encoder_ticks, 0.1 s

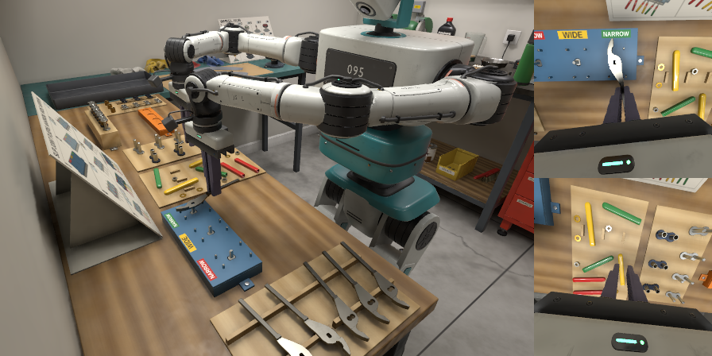R joints 97 71 -93 108 93 -93 37, 422 -362 94, 0 0 -100, 0 -100 0, 18. L joints 92 -13 -92 55 93 -89 -104, 473 -122 66, -1 0 -100, 12 -99 0, 7. Torso joints 356. Base. Camera 763 508 521, -50 -69 -53, -81 58 1
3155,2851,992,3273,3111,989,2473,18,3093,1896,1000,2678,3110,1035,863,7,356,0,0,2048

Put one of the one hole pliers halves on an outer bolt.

3155,2852,992,3274,3111,989,2473,18,3092,1891,996,2681,3104,1038,870,0,356,0,0,2048
